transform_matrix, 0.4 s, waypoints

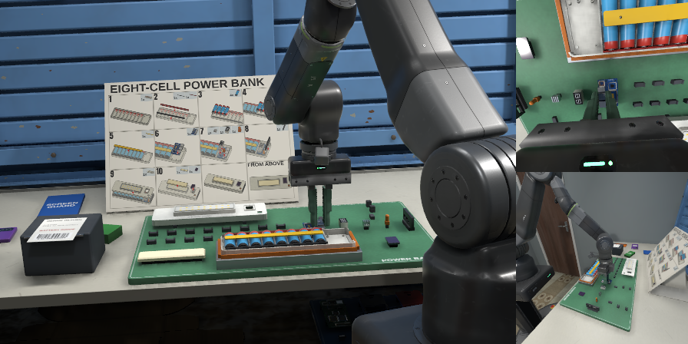R 580 7 37, 0 0 -100, 22 97 0, 12. Camera -613 470 476, 93 -27 -26, -29 -96 -4
matrix: -0.974 0.225 -0.003 0.580 0.225 0.974 0.001 0.007 0.004 0.001 -1.000 0.037; gripper: 0.012

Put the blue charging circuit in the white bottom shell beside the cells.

matrix: -0.974 0.225 -0.001 0.544 0.225 0.974 0.002 0.006 0.002 0.001 -1.000 0.070; gripper: 0.000
